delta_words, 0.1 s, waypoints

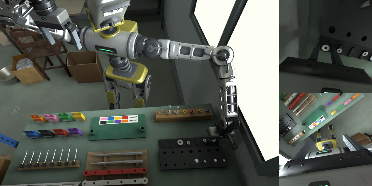R -298 337 485, 0 100 0, -94 0 33, 110. L 354 858 298, 0 100 1, -100 0 -5, 35. Base. Camera 881, -5 81 59, 100 6 0

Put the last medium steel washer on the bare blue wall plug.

R left 1 L right 0 cw 1 close 35 B500500500
